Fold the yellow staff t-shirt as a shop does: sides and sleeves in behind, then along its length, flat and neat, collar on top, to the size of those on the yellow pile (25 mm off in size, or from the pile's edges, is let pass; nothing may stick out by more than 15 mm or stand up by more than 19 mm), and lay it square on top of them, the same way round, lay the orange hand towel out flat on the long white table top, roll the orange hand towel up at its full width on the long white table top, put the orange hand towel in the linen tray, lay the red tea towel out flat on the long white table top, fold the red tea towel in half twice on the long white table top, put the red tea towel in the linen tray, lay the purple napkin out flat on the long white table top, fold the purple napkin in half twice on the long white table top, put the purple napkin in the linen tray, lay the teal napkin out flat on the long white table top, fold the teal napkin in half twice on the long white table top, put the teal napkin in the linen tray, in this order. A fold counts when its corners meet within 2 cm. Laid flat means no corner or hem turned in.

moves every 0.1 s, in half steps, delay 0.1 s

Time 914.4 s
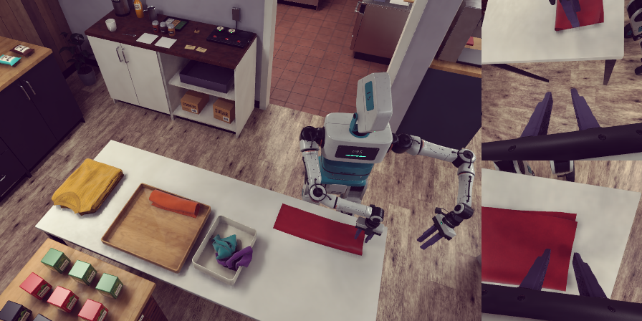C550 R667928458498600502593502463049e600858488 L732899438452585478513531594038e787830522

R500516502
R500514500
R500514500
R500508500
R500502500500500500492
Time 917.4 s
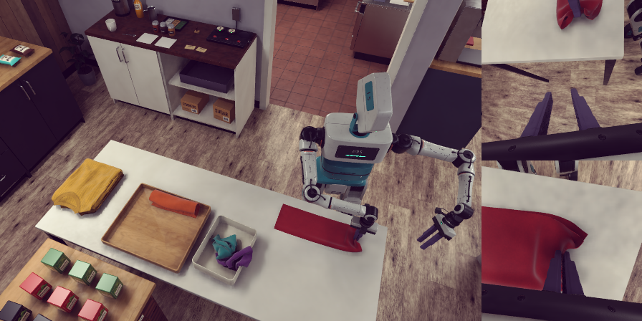C550 R660927461499600500593501464004e591858488 L731899438452585478513531594038e787830522

R468450511498500492500
R448446519496500490500
R436444523496500488500
R434446525498500488500
R434458525498500488500
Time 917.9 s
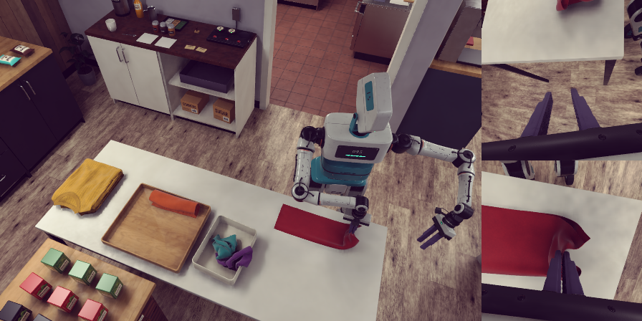C550 R649912465509600496593490464004e570856491 L731899438452585478512531594038e787830522

R434470525498500488500
R434478525498500488500
R434480523496500488500
R434480523496500488500
R434484523496500488500
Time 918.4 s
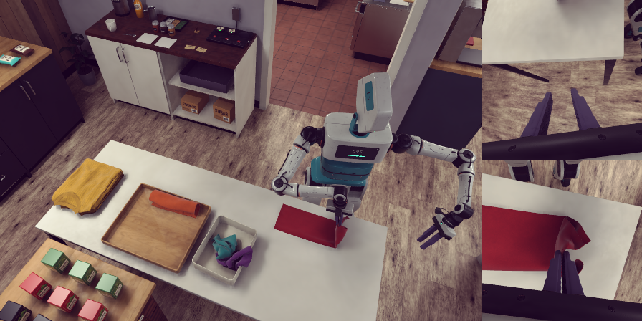C550 R631904472520598492591478464004e546855504 L732899438452585478512531594038e787830522

R432494525496500486500
R430506525496500484500
R430510525496500484500
R430508525494500484500
R430506525494500484500
